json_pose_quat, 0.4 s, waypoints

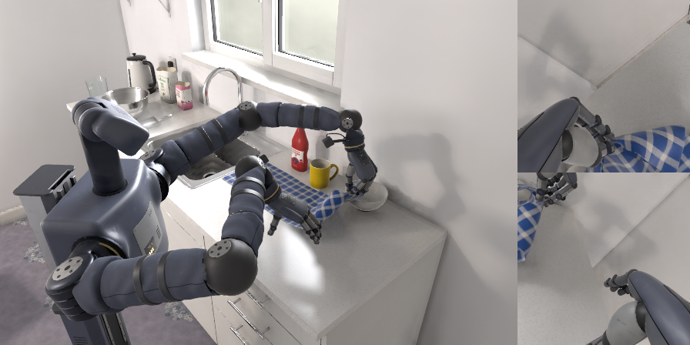R 481 71 1105, 0 0 -100, 100 0 0, 96, tips 15 -12 123, 21 106 124, 4 106 125, -13 107 122, -28 104 102. L 654 310 1085, -19 20 -96, -68 68 27, 0, tips 15 -37 125, 22 -52 126, 5 -51 125, -13 -47 122, -28 -49 109. Camera 498 -744 1789, -11 85 -52, 99 11 -3
{"right": {"position": [0.481, 0.071, 1.105], "rotation": [0.000, -0.708, -0.707, 0.000], "gripper": 0.096, "thumb": [0.015, -0.012, 0.123], "index": [0.021, 0.106, 0.124], "middle": [0.004, 0.106, 0.125], "ring": [-0.013, 0.107, 0.122], "little": [-0.028, 0.104, 0.102]}, "left": {"position": [0.654, 0.310, 1.085], "rotation": [0.050, 0.381, -0.914, -0.129], "gripper": 0.000, "thumb": [0.015, -0.037, 0.125], "index": [0.022, -0.052, 0.126], "middle": [0.005, -0.051, 0.125], "ring": [-0.013, -0.047, 0.122], "little": [-0.028, -0.049, 0.109]}}

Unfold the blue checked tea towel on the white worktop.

{"left": {"position": [0.674, 0.286, 1.041], "rotation": [0.001, 0.385, -0.923, -0.009], "thumb": [0.020, -0.073, 0.106], "index": [0.019, -0.031, 0.117], "middle": [0.005, -0.041, 0.120]}}
